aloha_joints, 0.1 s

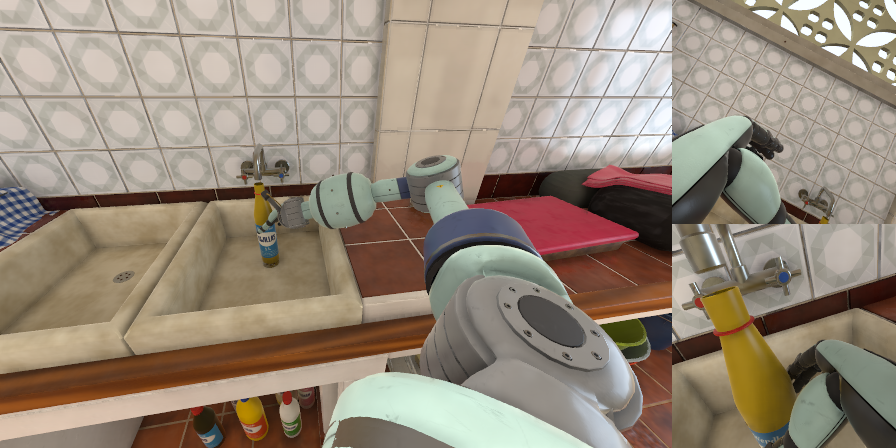R joints 98 70 -117 96 25 -47 151, 660 -490 868, 70 24 -67, 33 -94 0, 72, tips 16 4 125, 21 92 126, 4 89 125, -13 87 121. L joints 50 18 -5 108 -99 67 -138, 550 79 1181, -9 -96 -25, -89 19 -42, 96, tips 15 12 123, 21 -106 124, 4 -106 125, -13 -107 122. Torso joints 305. Camera 100 -73 1273, 49 -70 -52, -81 -58 1
[0.871, 0.316, -0.079, 1.881, -1.730, 1.173, -2.404, 1.00, 0.015, 0.012, 0.123, 0.021, -0.106, 0.124, 0.004, -0.106, 0.125, -0.013, -0.107, 0.122, 1.707, 1.218, -2.046, 1.676, 0.442, -0.825, 2.634, 0.75, 0.016, 0.004, 0.125, 0.021, 0.092, 0.126, 0.004, 0.089, 0.125, -0.013, 0.087, 0.121, 0.305]

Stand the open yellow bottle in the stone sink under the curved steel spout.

[0.871, 0.317, -0.079, 1.883, -1.731, 1.173, -2.402, 1.00, 0.015, 0.012, 0.123, 0.021, -0.106, 0.124, 0.004, -0.106, 0.125, -0.013, -0.107, 0.122, 1.735, 1.303, -2.034, 1.761, 0.449, -0.847, 2.586, 0.93, 0.016, -0.006, 0.125, 0.021, 0.101, 0.126, 0.004, 0.100, 0.125, -0.013, 0.101, 0.121, 0.305]
